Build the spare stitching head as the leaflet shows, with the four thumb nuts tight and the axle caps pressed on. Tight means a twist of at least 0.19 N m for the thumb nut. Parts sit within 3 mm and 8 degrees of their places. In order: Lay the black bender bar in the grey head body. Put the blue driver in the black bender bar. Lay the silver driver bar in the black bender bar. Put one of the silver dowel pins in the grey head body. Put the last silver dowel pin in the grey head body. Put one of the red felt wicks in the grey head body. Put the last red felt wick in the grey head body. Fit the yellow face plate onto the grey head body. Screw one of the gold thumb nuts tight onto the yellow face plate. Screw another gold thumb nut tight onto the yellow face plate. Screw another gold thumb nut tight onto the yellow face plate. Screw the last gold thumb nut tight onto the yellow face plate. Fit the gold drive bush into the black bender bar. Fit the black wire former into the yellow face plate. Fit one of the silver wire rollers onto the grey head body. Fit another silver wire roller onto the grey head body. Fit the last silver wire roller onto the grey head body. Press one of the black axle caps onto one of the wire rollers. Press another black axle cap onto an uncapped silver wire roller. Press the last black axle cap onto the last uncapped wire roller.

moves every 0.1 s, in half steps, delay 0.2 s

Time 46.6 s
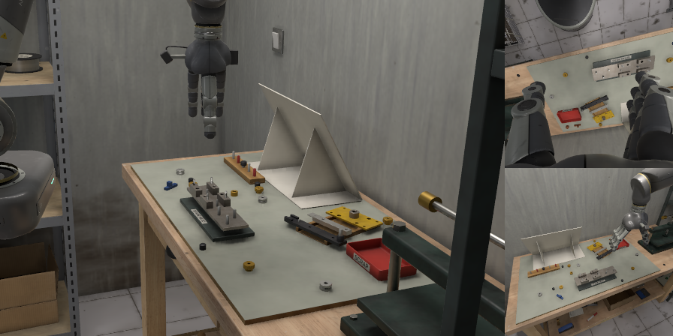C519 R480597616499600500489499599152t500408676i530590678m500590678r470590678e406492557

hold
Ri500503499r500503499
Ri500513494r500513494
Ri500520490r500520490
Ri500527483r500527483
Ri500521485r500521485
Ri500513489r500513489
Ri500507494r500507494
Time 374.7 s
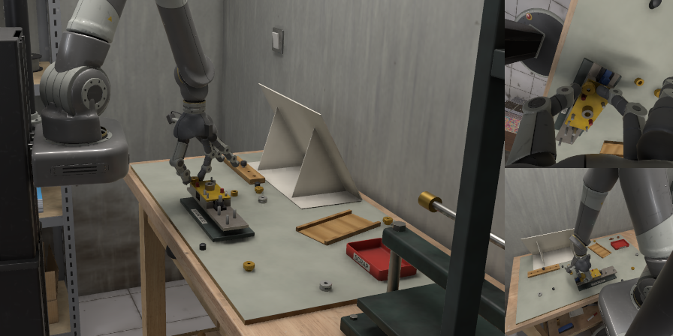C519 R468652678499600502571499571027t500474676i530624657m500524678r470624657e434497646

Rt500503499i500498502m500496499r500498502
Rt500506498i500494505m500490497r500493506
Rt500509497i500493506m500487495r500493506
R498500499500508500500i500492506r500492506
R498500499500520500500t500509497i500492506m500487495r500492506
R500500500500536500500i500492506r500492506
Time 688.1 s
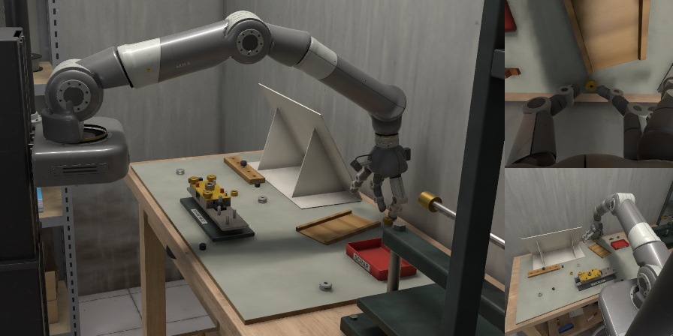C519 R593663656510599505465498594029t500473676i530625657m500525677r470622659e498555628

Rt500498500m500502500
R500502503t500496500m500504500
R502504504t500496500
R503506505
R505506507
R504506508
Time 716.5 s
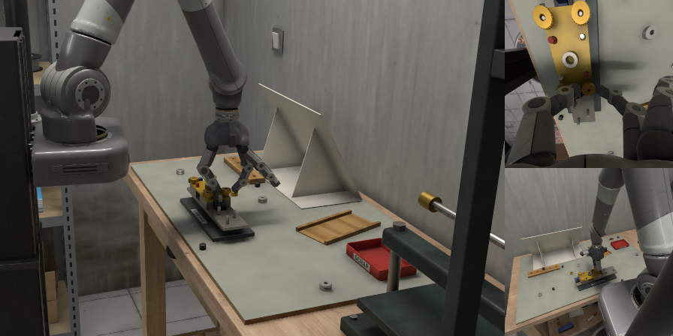C519 R490652656501600501593499537027t500473676i530620661m500524678r470623658e443498639

R500500500500462500500i500505496
R501500498500474500500i500503497
R501500498500486500500
Ri500505496
Ri500505496
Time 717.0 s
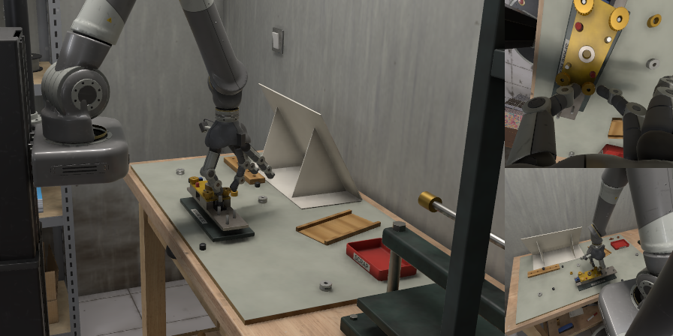C519 R490652656500600501576499565027t500473675i530620661m500524678r470624657e444497637

hold
Rt500503500i500503497m500496500
Rt500504500m500495500
hold
Rt500501500i500499500m500498499r500500501
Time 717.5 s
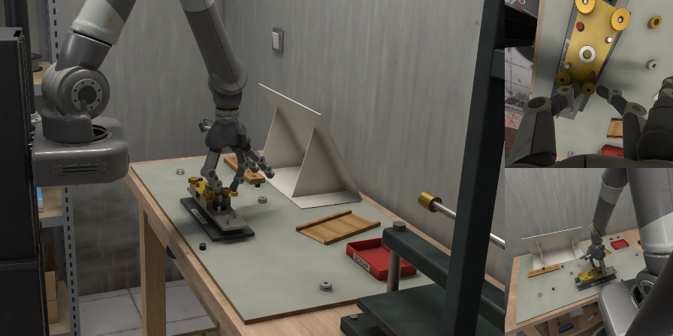C519 R490652656500600501575499566023t500475676i530624657m500522678r470624657e445497637

Rt500504498i500495504m500493497r500496504
Rt500508497i500493506m500487495r500493506
R500500500500502500500i500492506r500493506
R500500500500510500500t500509497i500492506m500487495r500492506
R498500499500522500500i500492506r500492506
R498500499500536500500i500492505m500487496r500492506
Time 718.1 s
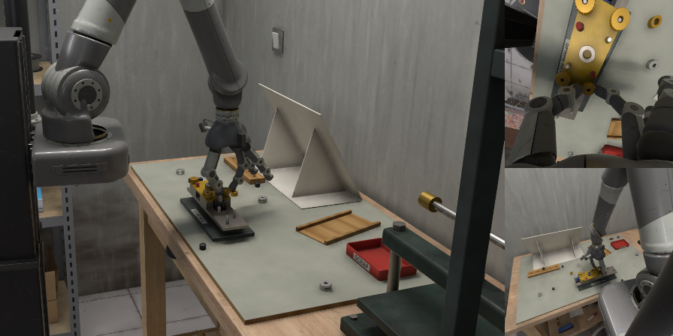C519 R490652656500600501577499564020t500476675i530616663m500520677r470618663e445497637

R500498500500548500500i500492505r500492505
R499498502502560501500i500492505r500492505
R500500500502566501500i500492505r500493504
R500500500500568500500i500492504m500487495r500493504
R500500500500568500500i500492504
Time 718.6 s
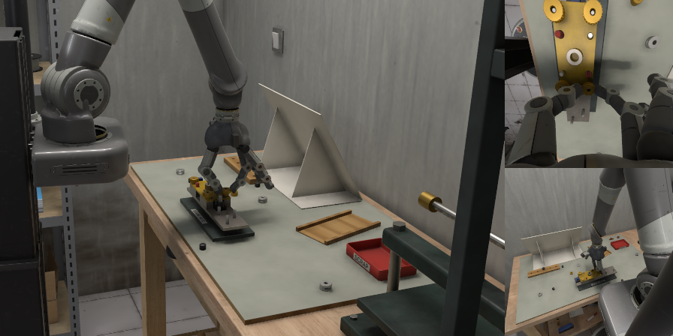C519 R490652655500600502597499524019t500477675i530604671m500520678r470605671e443498640

R500500500500562500500
R500500500500552500500i500496502r500497501
R500500500500538500500
R500500500500526500500r500497501
R500500500500514500500r500497501
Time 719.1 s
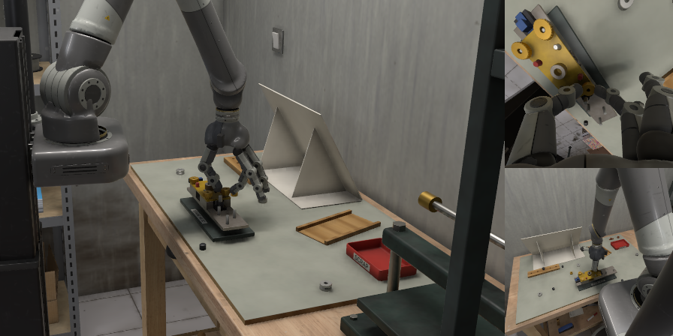C519 R488652655501600501594500467019t500477675i530595676m500519677r470598675e440498644

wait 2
Rt500506498m500490496
Rt500502499m500497499
Rt500499500m500501500r500501500
Rt500498500m500502500
Rt500498500
hold
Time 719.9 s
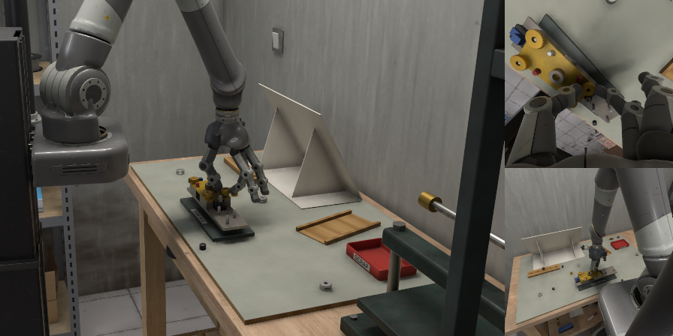C519 R488652655501600501591500459024t500475675i530595676m500522678r470596676e440498645

hold
R500500500500490500500t500501500
R500500500500478500500
R500500500500464500500
R500500500500452500500
R500498500500440500500
R500498500500434500500
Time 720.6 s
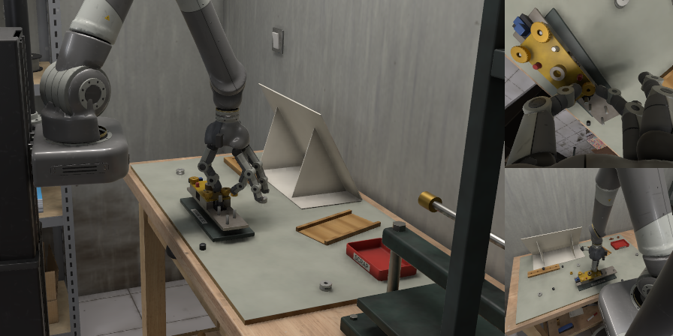C519 R489652655501600501598500479024t500475675i530595676m500522678r470596676e441498643

R500500500500432500500
R500500500500432500500
R501500498500438500500e505498491
R501500498500448500500e503498492
R500500500500462500500
